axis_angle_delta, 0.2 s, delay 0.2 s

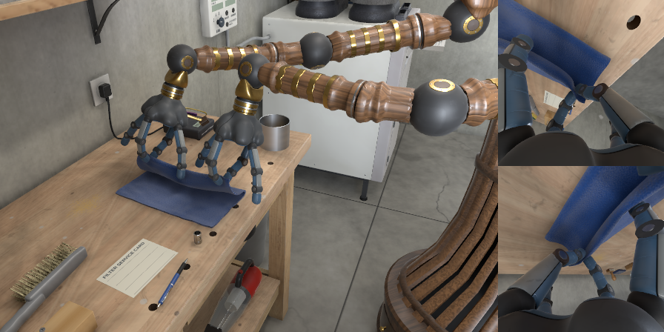R 1041 -312 233, 43 14 -89, 73 52 43, 1, tips 0 -1 177, 116 0 177, 0 20 176, -116 0 177. L 879 -126 232, 34 14 -93, -86 -34 -37, 1, tips 0 -3 175, 116 0 177, 0 -24 175, -115 0 177. Camera 1122 749 820, -28 -81 -52, -94 34 -2

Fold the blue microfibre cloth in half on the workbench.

right position: 2.5 2.0 -2.4; rotation: 0.58 -0.81 0.05 7.2; gripper: 0.0; thumb: 0.0 2.5 -2.0; index: 0.0 0.0 0.0; middle: 0.0 -3.5 -2.5; ring: -0.1 0.0 -0.1
left position: 2.4 2.0 -2.4; rotation: 0.30 -0.95 -0.02 3.0; gripper: 0.0; thumb: 0.0 -2.1 -1.6; index: 0.1 0.0 0.0; middle: 0.0 3.2 -2.2; ring: 0.0 0.0 -0.1
